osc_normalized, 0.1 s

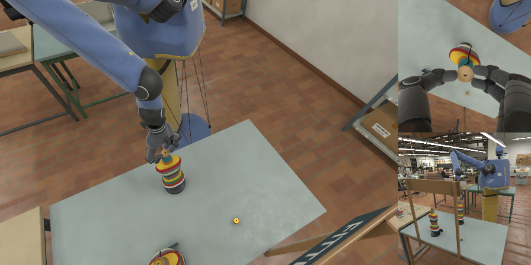R 226 -759 366, 0 0 -100, 38 93 0, 27, tips 0 -25 159, 15 24 160, -15 25 160. Base. Camera 476 -1096 1076, -16 55 -82, 96 27 -1

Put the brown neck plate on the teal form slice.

[-0.005, 0.008, -0.003, -0.010, 0.008, 0.000, 0.84, 0.000, 0.000, 0.000, 0.000, 0.000, 0.000, 0.000, 0.000, 0.000, 0.000, 0.000, 0.000]
